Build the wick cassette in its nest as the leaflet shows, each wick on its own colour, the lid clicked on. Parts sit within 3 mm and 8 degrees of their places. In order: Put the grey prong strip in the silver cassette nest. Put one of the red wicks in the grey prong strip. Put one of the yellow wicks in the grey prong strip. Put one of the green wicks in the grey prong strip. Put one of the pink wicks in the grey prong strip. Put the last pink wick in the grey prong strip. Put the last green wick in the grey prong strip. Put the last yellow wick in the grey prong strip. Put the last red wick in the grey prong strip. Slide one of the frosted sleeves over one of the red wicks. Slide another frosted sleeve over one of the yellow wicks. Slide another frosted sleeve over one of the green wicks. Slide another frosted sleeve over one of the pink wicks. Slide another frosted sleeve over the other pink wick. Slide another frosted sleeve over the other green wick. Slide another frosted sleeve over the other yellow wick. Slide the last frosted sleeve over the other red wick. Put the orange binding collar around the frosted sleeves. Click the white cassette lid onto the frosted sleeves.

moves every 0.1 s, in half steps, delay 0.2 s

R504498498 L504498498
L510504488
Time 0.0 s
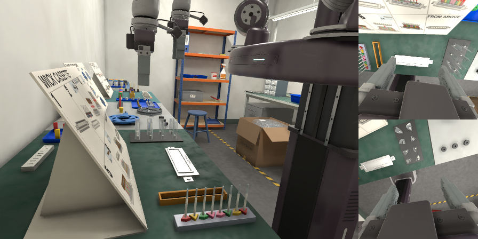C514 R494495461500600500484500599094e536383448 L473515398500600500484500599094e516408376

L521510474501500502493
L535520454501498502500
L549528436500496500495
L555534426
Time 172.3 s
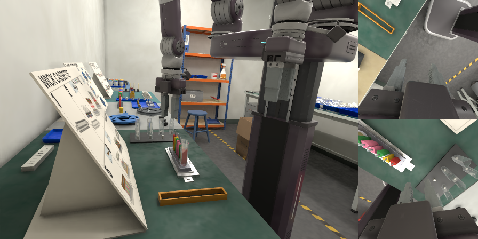C514 R489545434500600499415500552028e486418432 L555517373500600500575500566050e566391381

R478500573503538501500
R479500572501538502500
R481504567500534500500
R482510560500528500500
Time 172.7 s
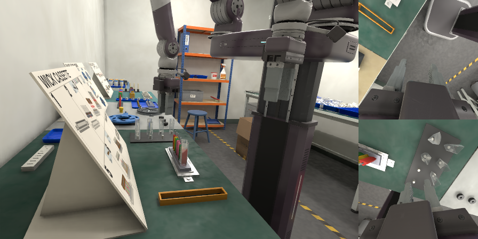C514 R485546447500600500430500571028e478419442 L555517373500600500575500566050e566391381

R489516541503518501500
R496520524503510501500
R500518509
R501512502
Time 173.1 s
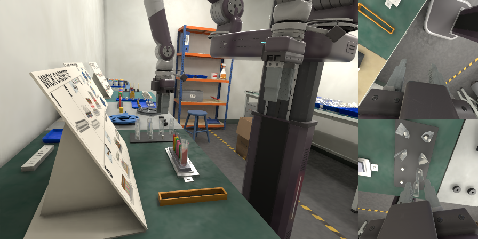C514 R481549459500600500444500583028e471423455 L554517373500600500575500566050e565391381

hold
hold
hold
hold
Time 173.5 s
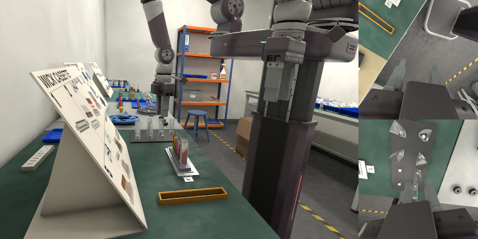C514 R481551459500600500444500583028e470425455 L555517373500600500575500566050e566391381

hold
R502500499
hold
R502498499
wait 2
R501504502
R501510502
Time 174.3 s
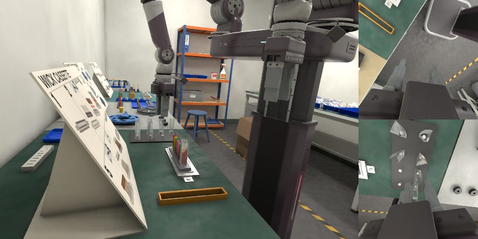C514 R481551459500600500444500583028e471425455 L555517373500600500575500566050e566391381

R500516500
R500518500
R501516502
R502514504
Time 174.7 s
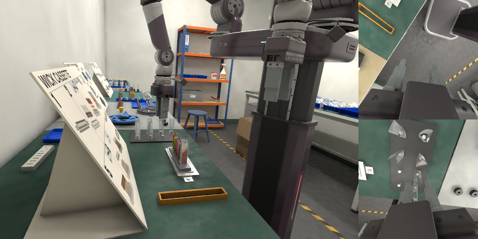C514 R481554459500600500444500583028e470428455 L555517373500600500575500566050e565391381

R503512501
R503510501
hold
hold
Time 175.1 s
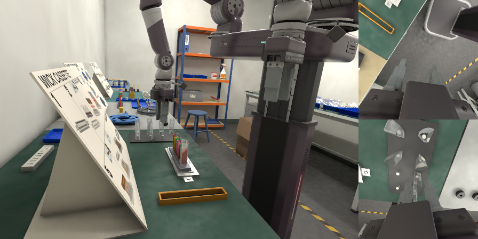C514 R481557459500600500444500583028e469431455 L555517373500600500575500566050e566391381

hold
R503498501500500500497
hold
R502498499500500500497
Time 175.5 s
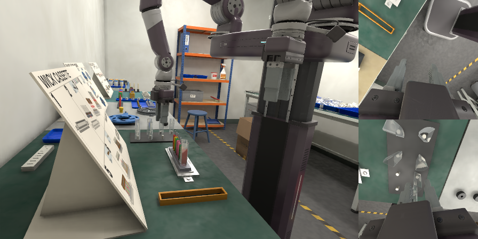C514 R481557459500600500444500583025e469431455 L555517373500600500575500566050e566391381

hold
R500498500500500500497
hold
R501498502500500500497
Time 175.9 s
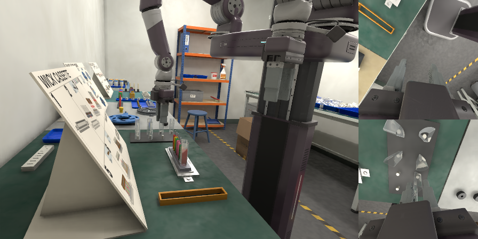C514 R481557459500600500444500583019e469431455 L555517373500600500575500566050e566391381

hold
R503500501501500502497
hold
hold
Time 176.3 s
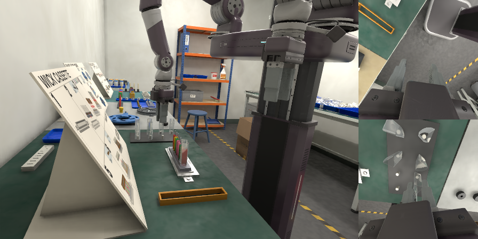C514 R481557459500600500444500583018e469431455 L555517373500600500575500566050e566391381

hold
hold
R501490502
R501478502
R500458500498496501500
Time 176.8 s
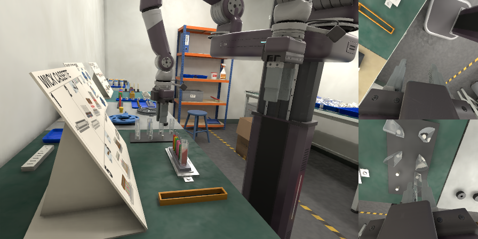C514 R481557459500600501444499583018e469431455 L555517373500600500575500566050e566391381

R501438497500490500500
R503422496500484500500
R506418490500476500500
R513438467499468498497
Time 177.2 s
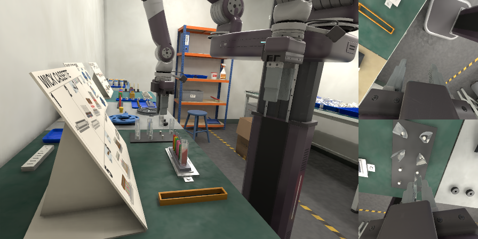C514 R481545459499600500439499579018e472418455 L555517373500600500575500566050e566391381

R519462444499464498500
R521478430500462500500
R521484425500460500500
R523488424500462500500
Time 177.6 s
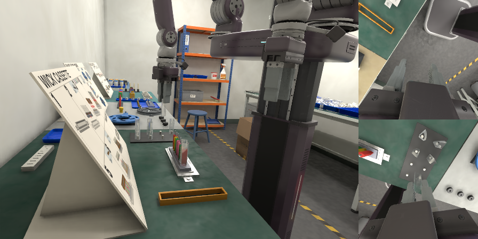C514 R484536450499600500423500564018e479409450 L555517373500600500575500566050e565391381

R524492426499462498500
R526496425499460498500
R526498425500462500500
R526500425498462501500
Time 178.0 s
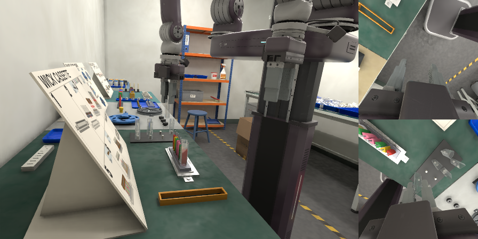C514 R489534433500600500407500537018e491407434 L555517373500600500575500566050e566391381

R524500426497462499500
R523500424500460500500
R524498426500460500500
R526498425498462501500
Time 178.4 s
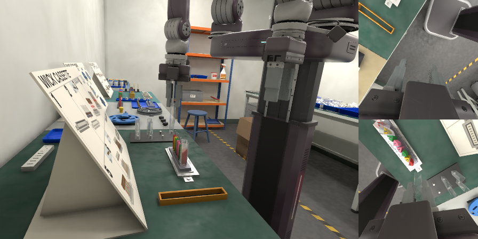C514 R494534417500600500400500510018e500407425 L555517373500600500575500566050e566391381

R527496427497464499500
R524498431497468499500
R519504438500476500500
R514508451500484500500
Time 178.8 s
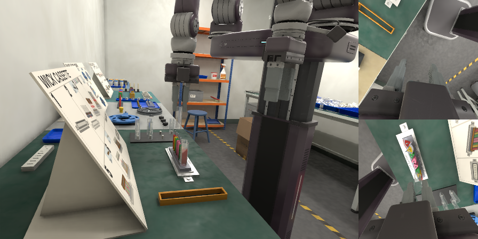C514 R500533401500600500401500484018e508409418 L555517373500600500575500566050e566391381

R510510466
R506510484497496499500
R500508496
hold
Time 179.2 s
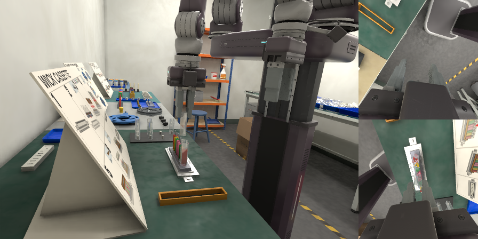C514 R502536393500600500403500476018e511413414 L555517373500600500575500566050e566391381

hold
R501500502
hold
hold
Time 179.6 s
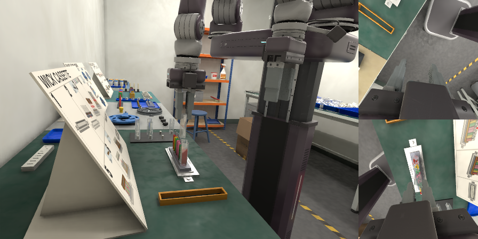C514 R502536393500600500403500476018e511413414 L555517373500600500575500566050e566391381

R499502503
R499506503
R499508503
R500510504
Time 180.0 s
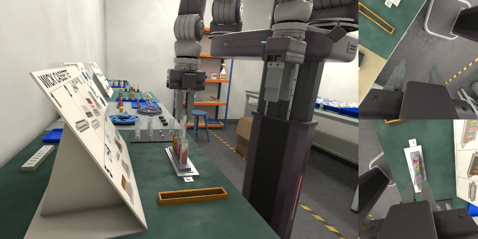C514 R501537393500600500403500476018e510414414 L555517373500600500575500566050e566391381

R502510504
R503510501
R503510501
R501510502
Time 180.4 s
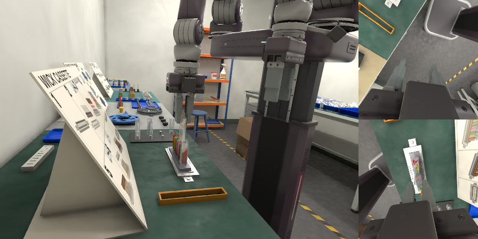C514 R501540393500600500403500476018e510416413 L555517373500600500575500566050e566391381

R501508502
R501506502
hold
hold
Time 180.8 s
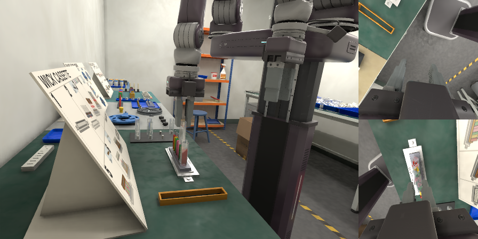C514 R501542393500600500403500476018e510418413 L555517373500600500575500566050e566391381

hold
hold
hold
R500498504
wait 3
R501500502
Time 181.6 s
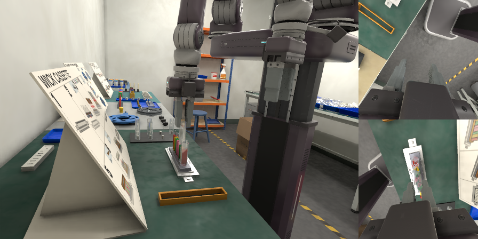C514 R501542393500600500403500476018e510418413 L555517373500600500575500566050e566391381

R500500500
R500500500
hold
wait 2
R501500502
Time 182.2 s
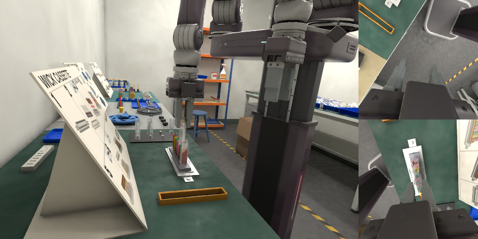C514 R501542393500600500403500476018e510418413 L555517373500600500575500566050e566391381

R501502502
R501504502
hold
R501506502
hold
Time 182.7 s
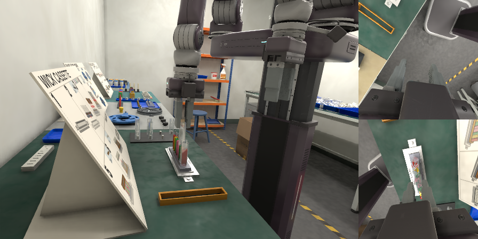C514 R501542393500600500403500476018e510419413 L555517373500600500575500566050e565391381

hold
R499506503
hold
hold
hold
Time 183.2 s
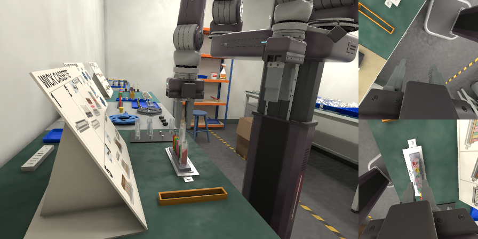C514 R501543393500600500403500476018e510419412 L555517373500600500575500566050e565391381

R498502501
R498500501
hold
R501500502
R501498502
hold
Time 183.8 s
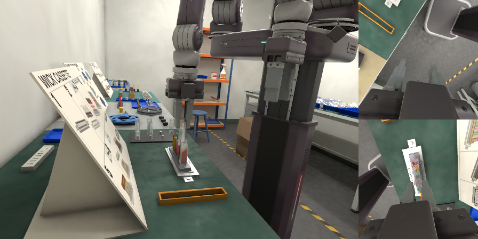C514 R501543393500600500403500476018e509419412 L555517373500600500575500566050e565391381

hold
hold
hold
R502500504
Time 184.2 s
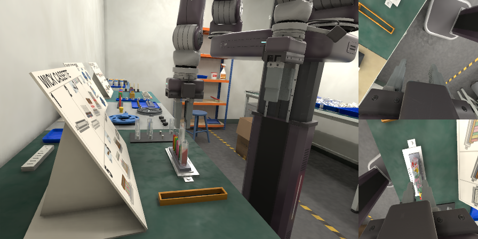C514 R501543393500600500403500476018e510419412 L555517373500600500575500566050e566391381

hold
hold
R501500502
hold
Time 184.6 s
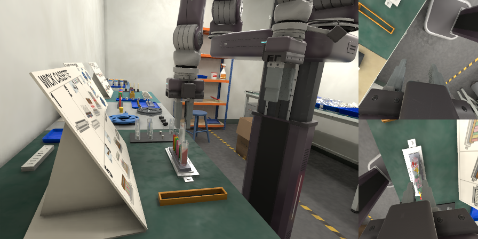C514 R501543393500600500403500476018e510419412 L555517373500600500575500566050e566391381

R501498502
R501496502
R501492502
R503494501
R502496499
hold
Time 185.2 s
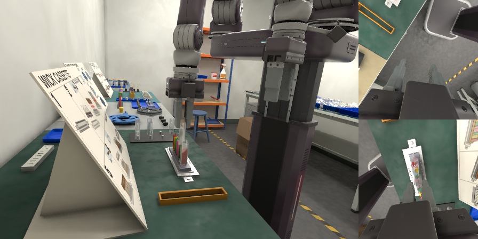C514 R501542393500600500403500476018e510418413 L555517373500600500575500566050e566391381

R501500502
R501502502
R501502502
hold
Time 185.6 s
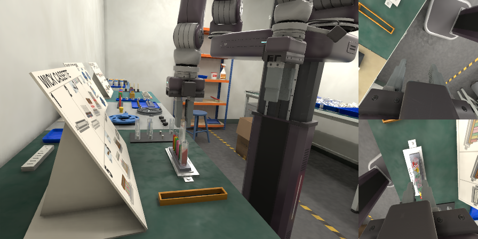C514 R501542392500600500403500476018e510418412 L555517373500600500575500566050e566391381

hold
hold
R502500504
hold
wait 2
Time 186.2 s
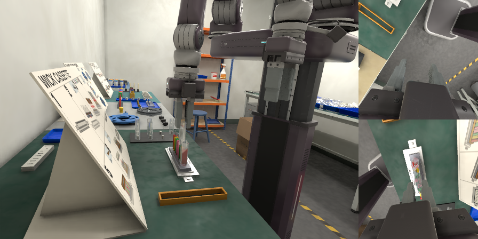C514 R502543393500600500403500476018e510419412 L555517373500600500575500566050e566391381

hold
R502500504
hold
hold
hold
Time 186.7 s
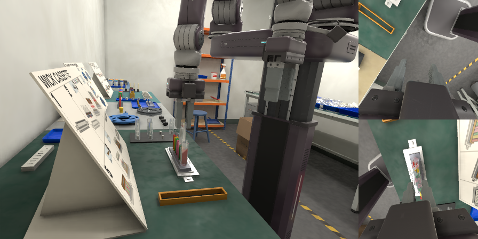C514 R502543393500600500403500476018e510419412 L555517373500600500575500566050e566391381

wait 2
R502500504
R502502504
hold
R501502502
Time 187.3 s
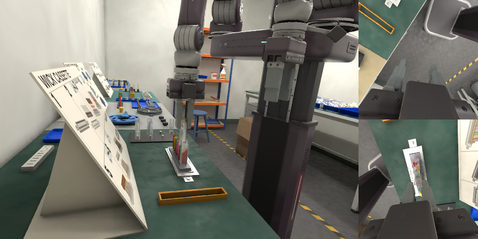C514 R502543393500600500403500476018e510419412 L555517373500600500575500566050e566391381

hold
hold
hold
R501504502
R501510502
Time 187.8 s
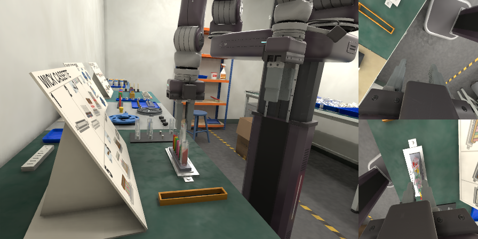C514 R502543393500600500403500476018e510419412 L555517373500600500575500566050e566391381

R501514502
R501514502
R498516501
R498516501
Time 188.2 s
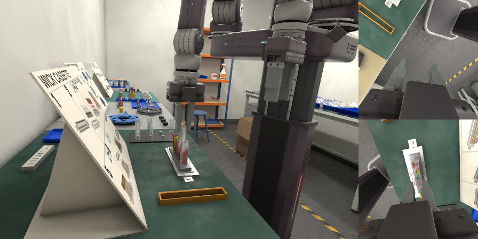C514 R502546393500600500403500476018e510422411 L555517373500600500575500566050e566391381

R501516502
R501514502
R501516502
R501516502
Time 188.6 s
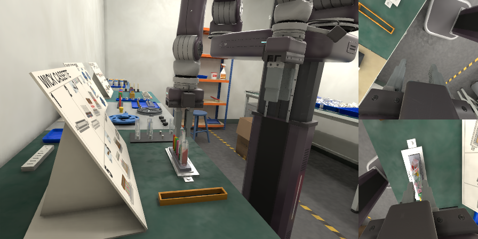C514 R502550393500600500403500476018e509426411 L555517373500600500575500566050e566391381

R501512502
R501506502
R502504504
R502506504
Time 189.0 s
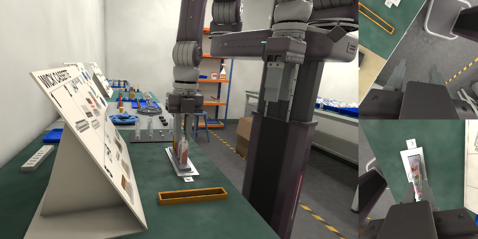C514 R502553393500600500403500476018e509428410 L555517373500600500575500566050e566391381

R502508504
R498506501
hold
R501500502
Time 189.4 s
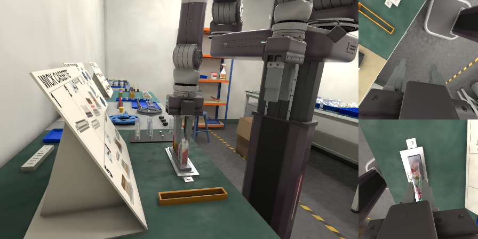C514 R502554393500600500403500476018e509430410 L555517373500600500575500566050e566391381

hold
hold
hold
R501500502500500500507
